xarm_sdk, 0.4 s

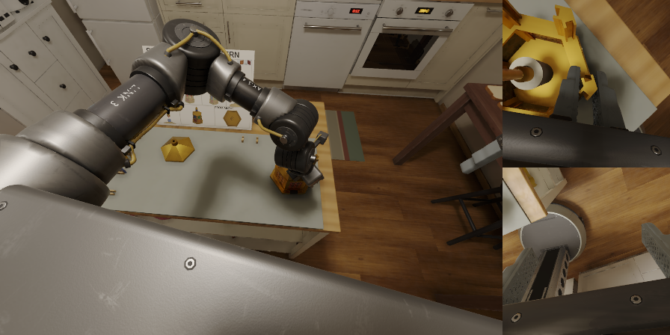R 404 -378 367, 0 0 -100, 0 -100 0, 110. L 464 -78 122, 34 -33 -88, -70 -72 -1, 15. Base. Head 15 59. Camera 115 17 684, 49 13 -86, 26 -97 0
right.set_servo_cartesian([403.5, -377.5, 367.3, 180.0, 0.0, -0.1])
right.set_gripper_position(850)
left.set_servo_cartesian([463.8, -78.3, 121.8, -179.6, -28.2, -44.4])
left.set_gripper_position(112)
base.move(0.0, 0.0, 0.0)
head.move(14.9, 59.2)

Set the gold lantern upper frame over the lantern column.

right.set_servo_cartesian([403.6, -377.6, 367.5, 180.0, 0.0, -0.1])
left.set_servo_cartesian([462.8, -77.7, 126.0, -179.4, -28.2, -44.4])
left.set_gripper_position(0)
head.move(14.8, 59.2)
